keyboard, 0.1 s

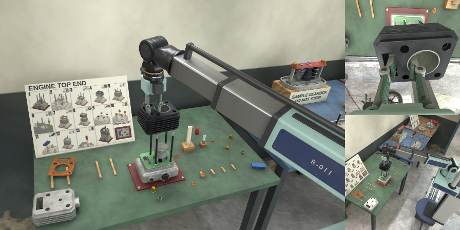R -25 549 875, 3 100 0, 90 -2 44, 22. Base. Camera 850, 4 54 84, 100 -8 0

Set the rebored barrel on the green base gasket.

> f1 w1 x22
